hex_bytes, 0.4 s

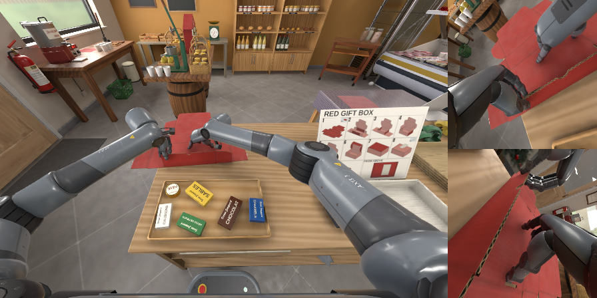R -120 541 552, -1 93 35, -100 -2 5, 72, tips 17 -13 121, 29 107 123, 6 44 75, -13 40 67. L -254 495 448, 3 97 -26, 12 -26 -96, 4, tips 17 -31 124, 24 -55 121, 6 -47 124, -13 -49 121. Base. Head 0 46. Camera 1377, 0 71 70, 100 0 0

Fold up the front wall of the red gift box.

80080080080080080067E8008008008008008008008008008008008008008367FF89B801812FEF7FE7F47F68008008008007EF80B800800800800800800800800
